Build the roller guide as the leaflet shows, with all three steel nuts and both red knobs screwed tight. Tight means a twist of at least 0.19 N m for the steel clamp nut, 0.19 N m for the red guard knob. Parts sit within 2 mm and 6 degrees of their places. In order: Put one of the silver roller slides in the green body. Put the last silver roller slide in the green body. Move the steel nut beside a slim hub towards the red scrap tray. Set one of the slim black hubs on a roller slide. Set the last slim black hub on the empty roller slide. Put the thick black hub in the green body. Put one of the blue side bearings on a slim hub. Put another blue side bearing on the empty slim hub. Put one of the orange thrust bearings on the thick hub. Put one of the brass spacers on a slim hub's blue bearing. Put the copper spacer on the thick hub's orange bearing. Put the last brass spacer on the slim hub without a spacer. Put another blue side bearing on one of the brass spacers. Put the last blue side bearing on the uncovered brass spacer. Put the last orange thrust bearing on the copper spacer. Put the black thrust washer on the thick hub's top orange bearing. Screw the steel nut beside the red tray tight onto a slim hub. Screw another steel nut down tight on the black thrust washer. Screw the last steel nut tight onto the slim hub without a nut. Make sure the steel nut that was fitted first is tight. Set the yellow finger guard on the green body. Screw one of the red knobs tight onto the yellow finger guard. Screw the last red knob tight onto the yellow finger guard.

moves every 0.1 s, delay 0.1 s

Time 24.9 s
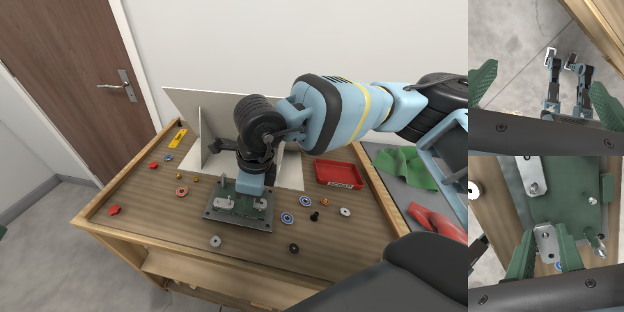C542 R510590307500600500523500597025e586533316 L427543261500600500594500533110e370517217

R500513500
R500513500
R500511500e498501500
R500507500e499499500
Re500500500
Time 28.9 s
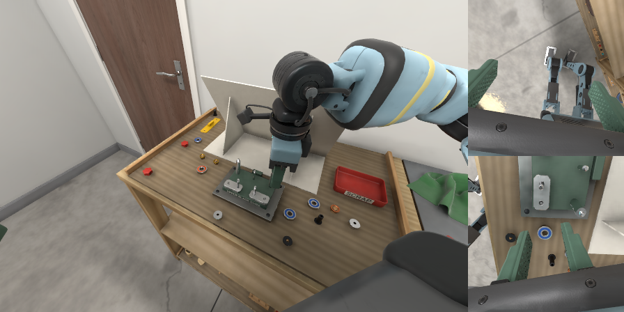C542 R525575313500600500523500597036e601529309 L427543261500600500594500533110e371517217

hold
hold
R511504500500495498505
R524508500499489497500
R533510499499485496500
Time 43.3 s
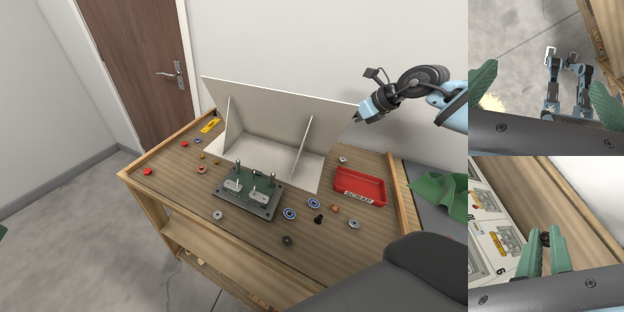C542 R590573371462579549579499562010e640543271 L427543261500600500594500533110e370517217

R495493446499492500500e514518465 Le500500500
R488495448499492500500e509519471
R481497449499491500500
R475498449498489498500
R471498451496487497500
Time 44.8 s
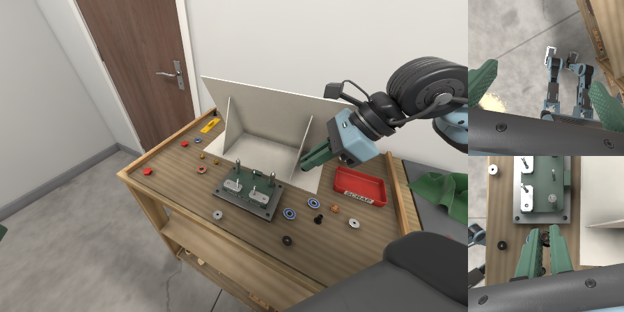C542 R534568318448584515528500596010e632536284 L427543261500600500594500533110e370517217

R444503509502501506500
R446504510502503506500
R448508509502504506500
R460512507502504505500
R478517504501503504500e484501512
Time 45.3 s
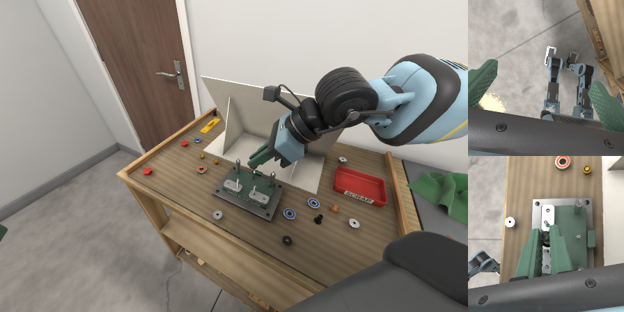C542 R506571322441579519530500595010e613530302 L427543261500600500594500533110e370517217

R492516502
R499508501
R501503501
hold
hold
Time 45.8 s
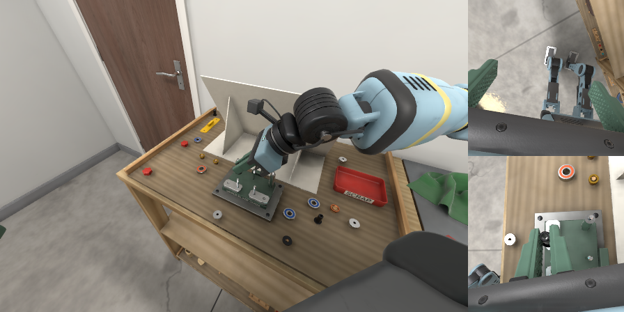C542 R502576323439577521532500595010e612530303 L427542261500600500594500533110e370517217

hold
R499508501
R498516501
R499517501
R500514500
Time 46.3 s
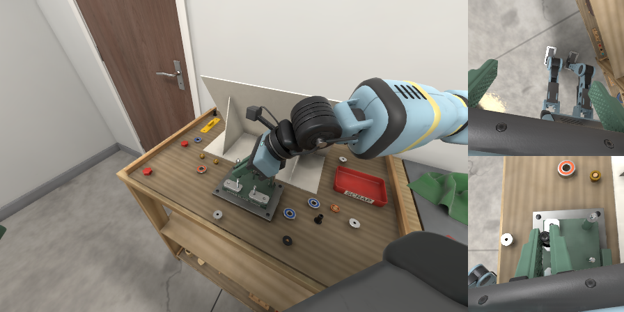C542 R502581324440577521532500595010e611533304 L427542261500600500594500533110e370517217

R500512500
R500512500
R500513501
R500514500
R499514500
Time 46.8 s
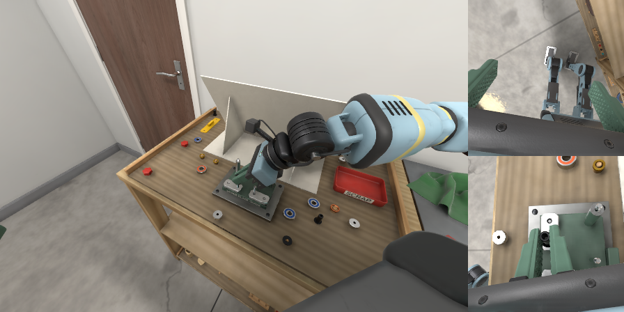C542 R502588324440577521532500595010e611536305 L427542261500600500594500533110e370517218

R499513500e497503502
R499508500
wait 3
R499501500500500500514
R499501500500500500511
hold
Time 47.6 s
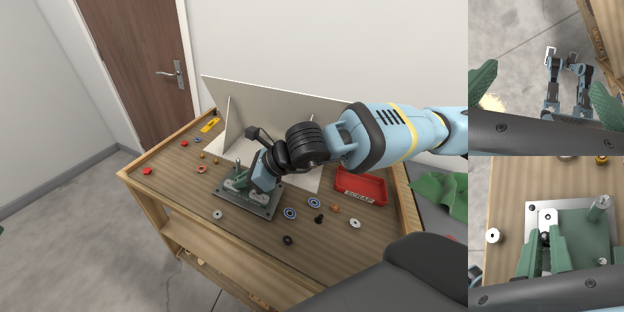C542 R501591323439577521532500595010e611537305 L427542261500600500594500533110e370516217

hold
hold
hold
R500494500
R500483500
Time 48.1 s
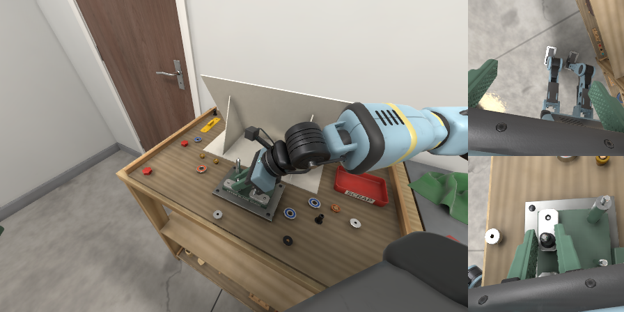C542 R501590323439577521532500595021e611536305 L427542261500600500594500533110e370516217

R501479500499500496500
R502483499496500489500
R502488499494500484500
R503490499494500482500
R504491499494500482500e474478509
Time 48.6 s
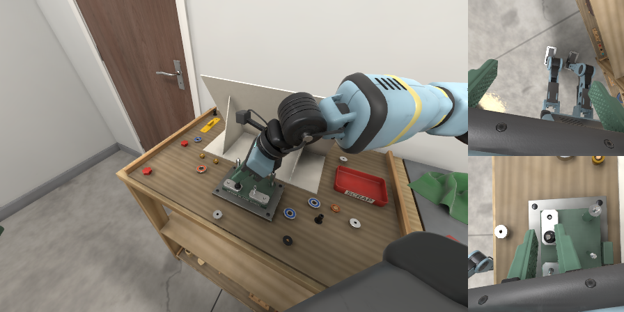C542 R502582323457589515532500595021e603527308 L427542261500600500594500533110e370516217

R504491499494500483500e474477507
R504490499494500483500
R505490499494500482500
R505488499495500482500
R504488498495500483500
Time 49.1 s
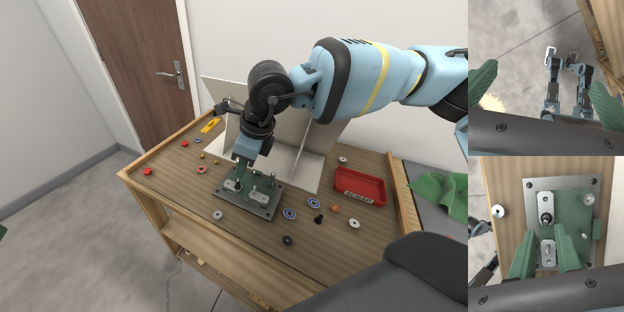C542 R505577322488599504533500595021e588518311 L427543261500600500594500533110e370517217

R503490499495500487500
R502495500497500493500
R501499500
hold
hold
B500501499
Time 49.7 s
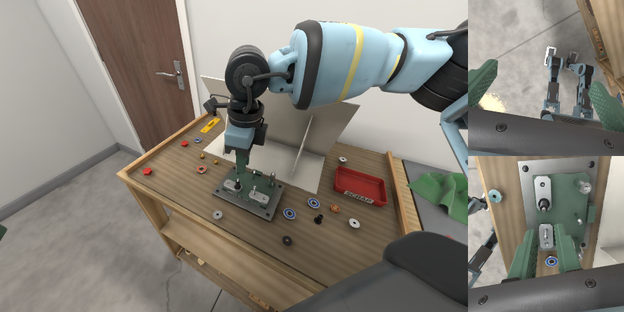C542 R506574322500600500532500595021e582515312 L427543261500600500594500533110e370517217

B501503496
B501505493
B501507489
B501510485
B502513481
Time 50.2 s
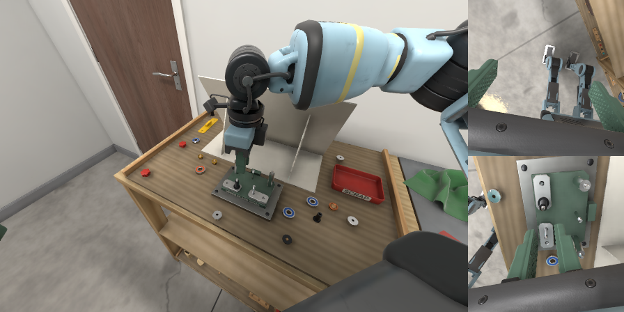C542 R506574322500600500532500595021e582515312 L427542261500600500594500533110e370517217

B503515477
B503517474
B503520471
B504522467
B505524464
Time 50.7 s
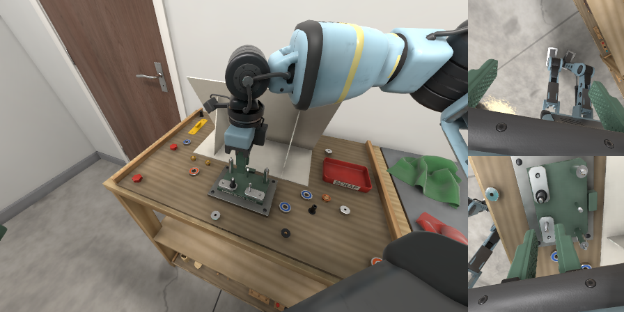C542 R506574322500600500532500595021e582515312 L427542261500600500594500533110e370517218

B505526461
B505528458
B505530456
B506531453
B507532451
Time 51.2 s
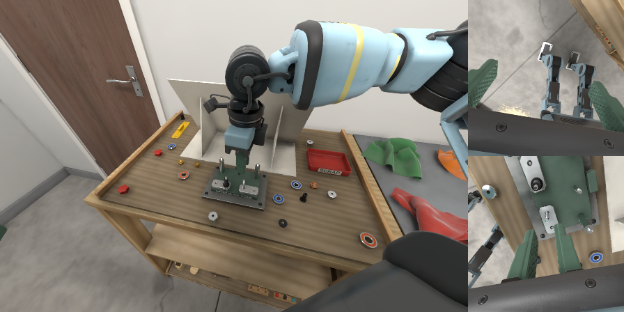C541 R506574322500600500532500595021e582515312 L427543261500600500594500533110e370517218

B507534448
B507536446
B507537445
B507537444
B508538442
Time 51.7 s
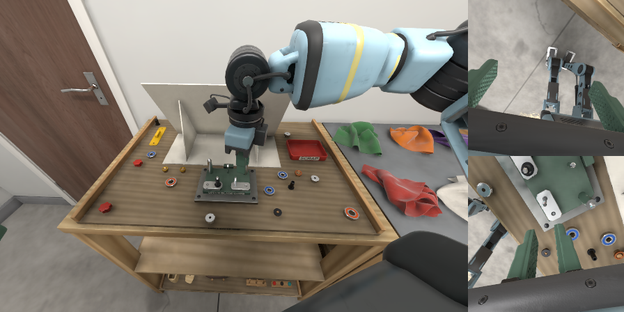C541 R506574322500600500532500595021e582515312 L427543261500600500594500533110e370517218

B508539442
B508540441
B508539442
B508539441
B508539440
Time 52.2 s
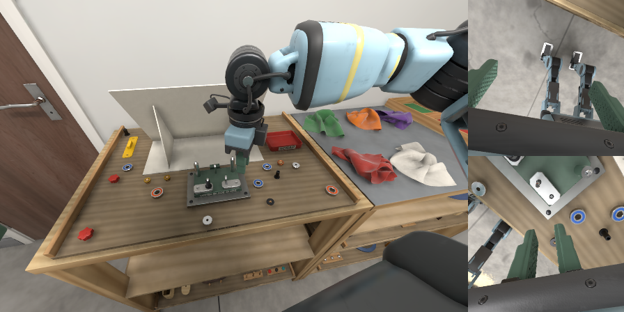C542 R506574322500600500532500595021e582515312 L427542261500600500594500533110e370517218

B508538441
B508538442
B508539443
B507537445
B507536445
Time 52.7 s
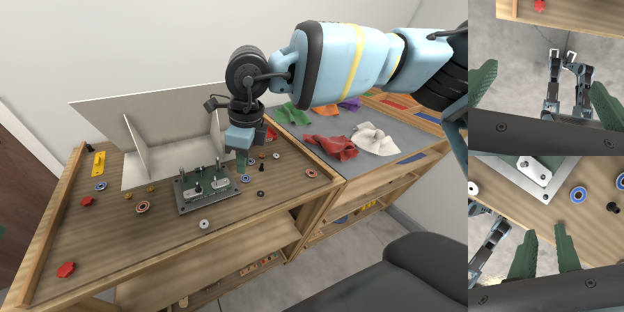C542 R506574322500600500532500595021e582515312 L427543261500600500594500533110e370517218

B507535447
B507535448
B506533451
B506531453
B505529456
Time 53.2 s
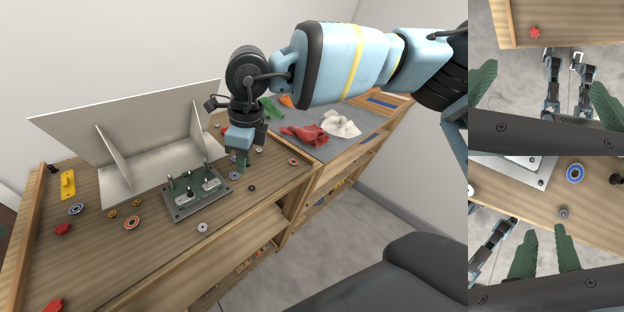C542 R506574322500600500532500595021e582515312 L427543261500600500594500533110e371517218

B505528458
B505526461
B505524464
B504522467
B503520470
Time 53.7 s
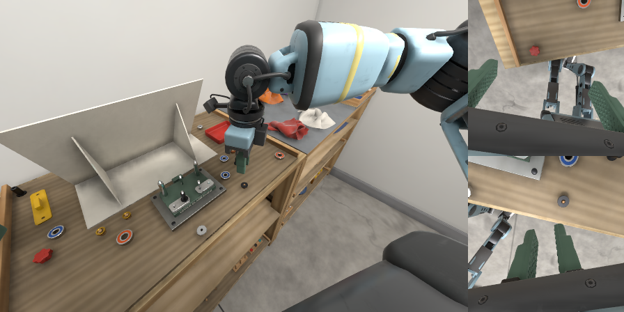C542 R506574322500600500532500595021e582515312 L427543261500600500594500533110e371517217

B503517474
B502515478
B502513481
B502510485
B501507489
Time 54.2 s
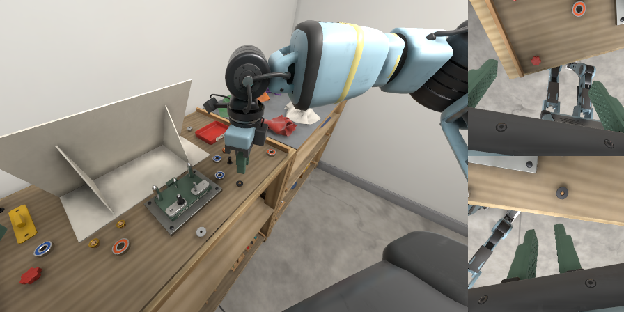C542 R506574322500600500532500595021e582515312 L427543261500600500594500533110e370517218

B501505493
B500502496
hold
hold
hold
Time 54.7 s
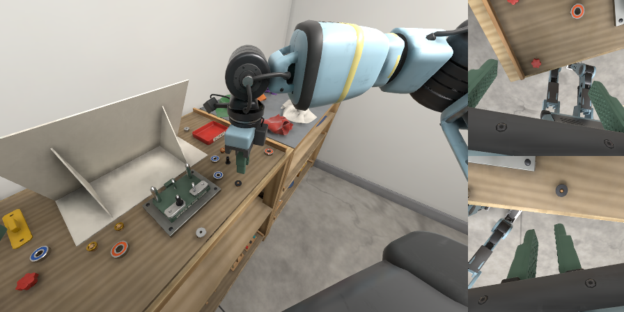C542 R506574322500600500532500595021e582515312 L427543261500600500594500533110e370517217

hold
R495503509500500500507
R491507518
R485511527
R480513534
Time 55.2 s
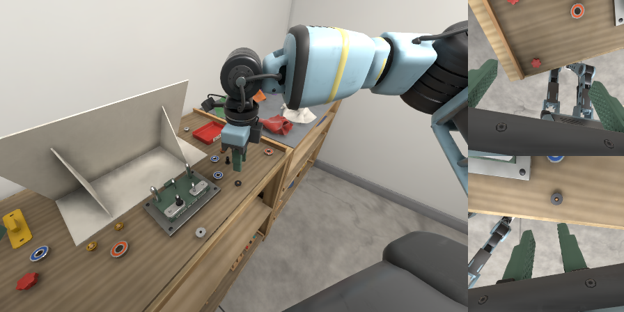C542 R502577329500600499532500595028e577517314 L427543261500600500594500533110e370517217

R478515539500499500500
R478515540
R478515538
R480515534e467510502
R487517524e478510501
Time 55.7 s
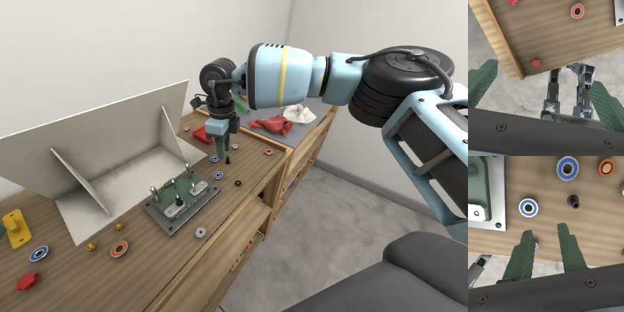C542 R490585349501600499532501595028e560524317 L427542261500600500594500533110e370517217

R494517513502499501500
R498511505
R500504501
R500500500500500500500
hold
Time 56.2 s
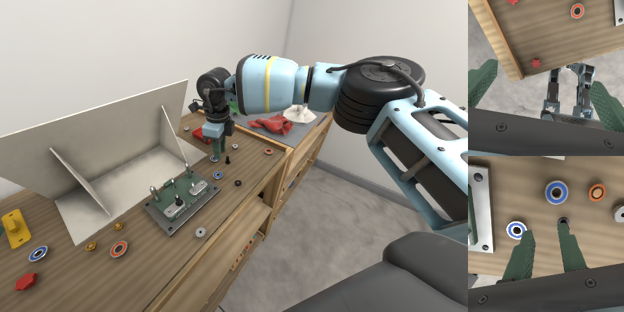C542 R489590353500600500531500595028e557527317 L427542261500600500594500533110e370517217

hold
R505497503
R511493507
R514493511
R515496512
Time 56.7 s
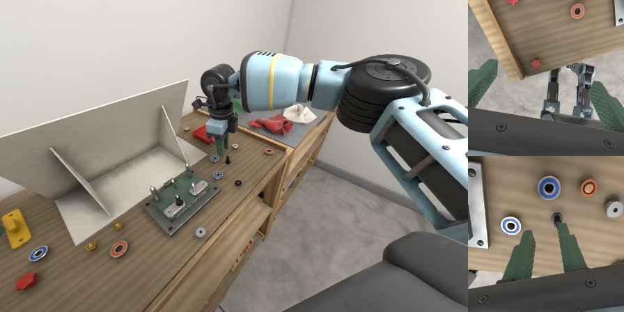C542 R493587355500600500531500595028e560527317 L427542261500600500594500533110e370517217

R510503508
R504508503
R501507501
hold
hold
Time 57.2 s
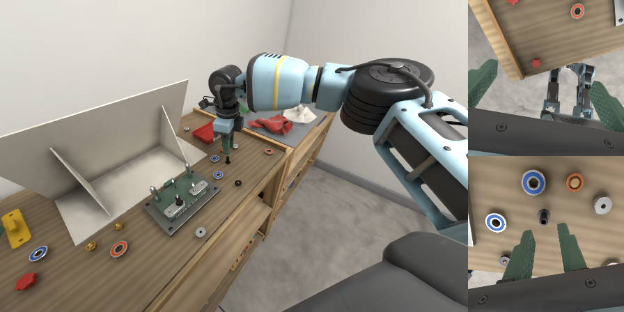C542 R496589358500600500531500595028e561528318 L427542261500600500594500533110e370517217

hold
R498510500
R497520500
R498525500
R499522500
R499517500
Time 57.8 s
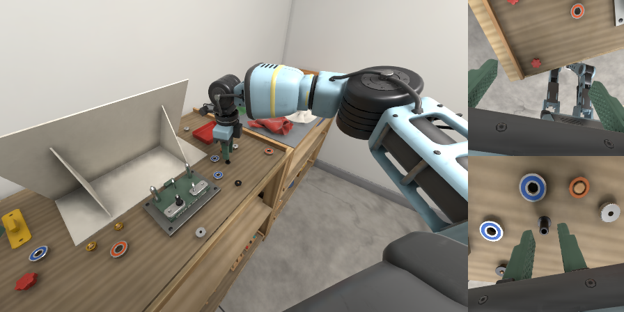C542 R495598358500600500531500595028e560533318 L427542261500600500594500533110e370517217

R500511500
R500506500
hold
hold
hold
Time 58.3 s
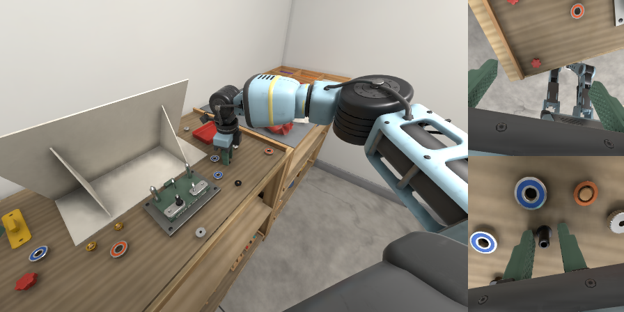C542 R495602358500600500531500595028e560534319 L427542261500600500594500533110e370517217

R500500500500500500472 L500500500500500500460
L500500500500500500460
L500500500500500500460
L500500500500500500460
L500500500500500500460
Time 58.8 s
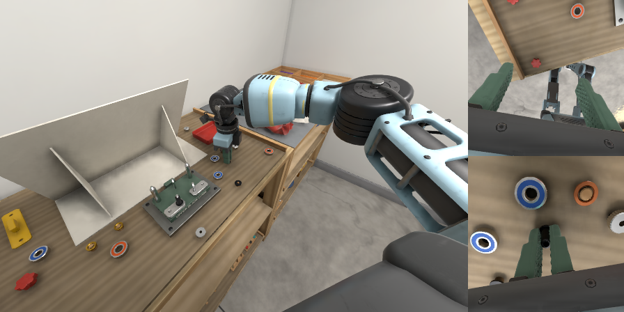C542 R495602358500600500531500595010e560534319 L427542261500600500594500533061e370517217

L500500500500500500470
hold
hold
R501494500 L497504501502503501500
R501483500 L493510503506509502500
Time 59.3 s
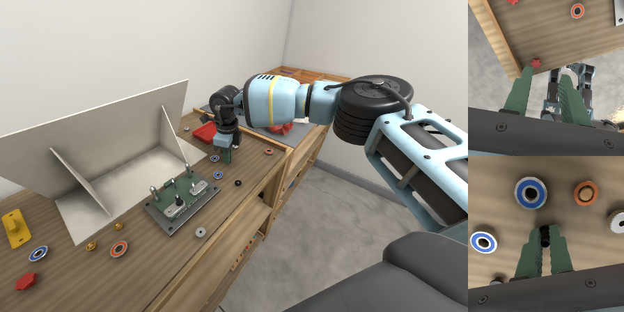C542 R495601358500600500531500595010e560534318 L427543261499600501595500532031e370517217

R496472494 L488514503509514502500
R487467482 L485516503509516502500
R480468470e494476495 L482518504506516501500
R476472462 L478520505504517500500
R475478460 L472521507502518500500
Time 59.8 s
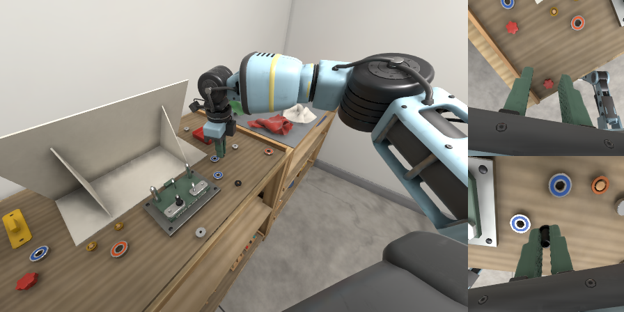C542 R487586347500600500531500595010e558524317 L418553264500599515600500503031e365527207

R473482459 L465522509501518500500
R473482459 L459520512500516500500
R473482458 L454519515500514500500
R475483459 L451517517499512501500
R476485462 L452515520499511501500
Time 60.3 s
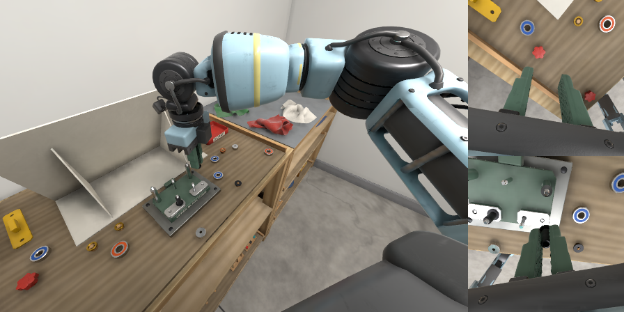C542 R473576324500600500531500595010e549517313 L395563271504599514597499474031e362537198

R482494471 L453514522498510501500e501504504
R490507485 L454515522498509502500e501502511
R496513495 L454515523498508502500e500501515
R499509499 L455516523497508502500
L454515523497508502500
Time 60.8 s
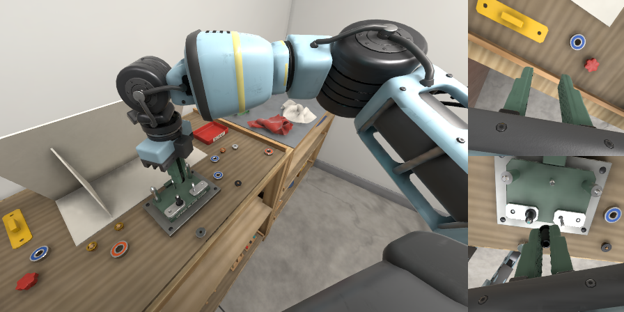C542 R468577315500600500531500595010e544517312 L369571282505600508591499458031e363538203

L453516522497509502500
L454516522497509503500
L456517523498508503500
L459517523498508502500
L462517521498507502500
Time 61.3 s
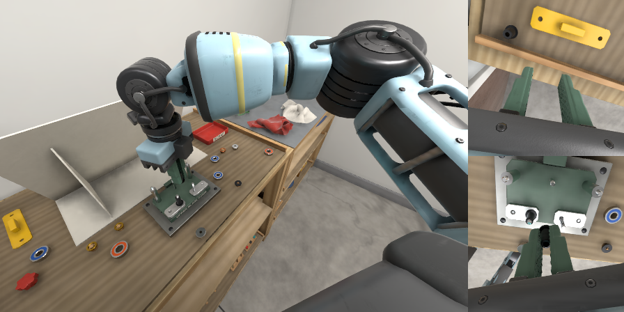C542 R468577315500600500531500595010e544517312 L345581294503600502583499444031e367540220

L469518518498506503500
L480519512499504503500
L490516507
L496509503
hold
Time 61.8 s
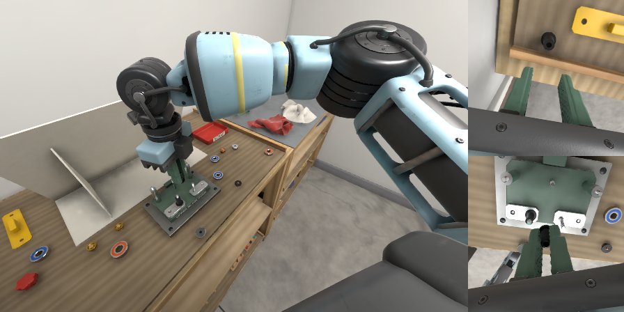C542 R468577315500600500531500595010e545517312 L334590299500600500579500439031e371542231

L501499501500501500500
hold
hold
R505498504
R510497508
